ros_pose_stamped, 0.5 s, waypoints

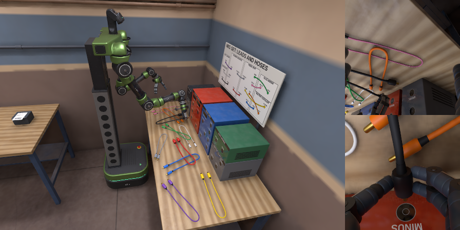R 612 -121 52, 20 0 -98, 1 100 0, 19, tips 0 -18 145, 12 18 146, -12 18 146. L 429 261 163, 22 -31 -93, 82 58 0, 126, tips 0 75 146, 12 -74 147, -12 -74 147. Base. Camera 164 -1505 1061, 19 81 -56, 98 -20 4
right_pose: {position: {x: 0.6121, y: -0.1209, z: 0.0516}, orientation: {x: 0.003, y: 0.995, z: -0.002, w: 0.101}}
right_gripper: {position: 0.0187}
right_thumb: {thumb_x: 0.0000, thumb_y: -0.0178, thumb_z: 0.1449}
right_index: {index_x: 0.0115, index_y: 0.0178, index_z: 0.1458}
right_middle: {middle_x: -0.0115, middle_y: 0.0182, middle_z: 0.1458}
left_pose: {position: {x: 0.4292, y: 0.2614, z: 0.1627}, orientation: {x: 0.451, y: 0.872, z: -0.088, w: 0.169}}
left_gripper: {position: 0.1261}
left_thumb: {thumb_x: 0.0000, thumb_y: 0.0751, thumb_z: 0.1459}
left_index: {index_x: 0.0115, index_y: -0.0742, index_z: 0.1467}
left_middle: {middle_x: -0.0115, middle_y: -0.0743, middle_z: 0.1467}
base: {forward: 0.0000, left: 0.0000, turn_left: 0.000}

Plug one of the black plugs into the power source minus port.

right_pose: {position: {x: 0.6184, y: -0.1228, z: 0.0495}, orientation: {x: -0.001, y: 0.995, z: -0.001, w: 0.097}}
right_gripper: {position: 0.0040}
right_thumb: {thumb_x: 0.0000, thumb_y: 0.0078, thumb_z: 0.1329}
right_index: {index_x: 0.0115, index_y: -0.0029, index_z: 0.1372}
right_middle: {middle_x: -0.0115, middle_y: -0.0013, middle_z: 0.1384}
left_pose: {position: {x: 0.4288, y: 0.2609, z: 0.1629}, orientation: {x: 0.452, y: 0.871, z: -0.088, w: 0.171}}
left_thumb: {thumb_x: 0.0000, thumb_y: 0.0751, thumb_z: 0.1460}
left_index: {index_x: 0.0115, index_y: -0.0742, index_z: 0.1468}
left_middle: {middle_x: -0.0115, middle_y: -0.0742, middle_z: 0.1468}
base: {forward: 0.0002, left: 0.0001, turn_left: 0.000}
